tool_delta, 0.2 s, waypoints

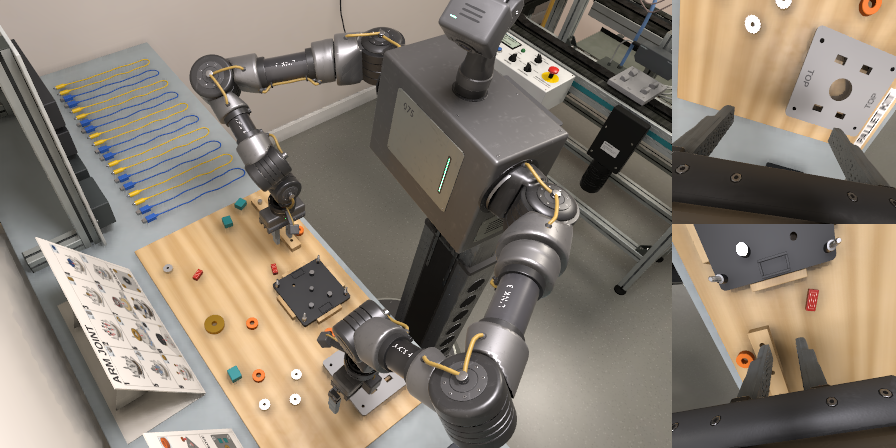R -65 1157 859, 0 100 0, -81 0 -58, 28. L 113 1094 422, 0 100 0, 73 0 69, 110. Base. Camera 1250, 5 79 62, 100 -7 0

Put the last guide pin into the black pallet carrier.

R440489500500500517504 L500500500 B500500501
